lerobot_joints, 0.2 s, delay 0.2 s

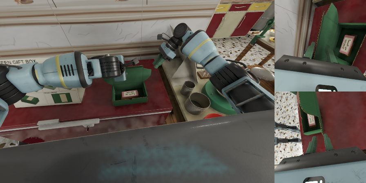R joints 78 26 -51 53 90 -92 -69, 592 -196 210, -5 56 -83, 100 2 -5, 25. L joints 93 21 -94 104 36 -68 -1, 544 -6 235, 71 -24 -66, -68 -1 -74, 36. Torso joints 513. Base. Head -8 52. Camera 93 -11 609, 61 -9 -79, -14 -99 0
{"right_j1.pos": 77.8, "right_j2.pos": 26.3, "right_j3.pos": -50.7, "right_j4.pos": 53.2, "right_j5.pos": 90.2, "right_j6.pos": -92.3, "right_j7.pos": -69.0, "right_grip.pos": 22, "left_j1.pos": 92.9, "left_j2.pos": 21.3, "left_j3.pos": -93.8, "left_j4.pos": 103.7, "left_j5.pos": 36.1, "left_j6.pos": -67.6, "left_j7.pos": -1.2, "left_grip.pos": 33, "t1.pos": 512.9, "forward.pos": 0.0, "left.pos": 0.0, "turn_left.pos": 0.0, "pan.pos": -8.1, "tilt.pos": 52.1}

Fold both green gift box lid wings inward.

{"right_j1.pos": 77.8, "right_j2.pos": 26.2, "right_j3.pos": -50.7, "right_j4.pos": 53.1, "right_j5.pos": 89.9, "right_j6.pos": -91.7, "right_j7.pos": -68.8, "right_grip.pos": 22, "left_j1.pos": 95.3, "left_j2.pos": 29.1, "left_j3.pos": -89.9, "left_j4.pos": 109.0, "left_j5.pos": 48.6, "left_j6.pos": -66.4, "left_j7.pos": -6.8, "left_grip.pos": 33, "t1.pos": 512.9, "forward.pos": -0.1, "left.pos": -0.1, "turn_left.pos": 0.0, "pan.pos": -8.2, "tilt.pos": 52.1}
